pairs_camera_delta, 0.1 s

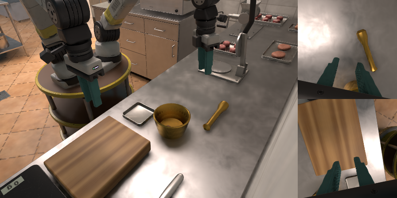R -172 2 608, 4 79 61, -76 -37 53, 31. L 220 -120 772, 14 81 57, 27 52 -81, 38. Camera 578, -4 -79 -61

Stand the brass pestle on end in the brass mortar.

R: position x=+0 y=+0 z=+0 | L: position x=+10 y=+32 z=-4 rotation rx=-1.6 ry=-5.8 rz=-5.5
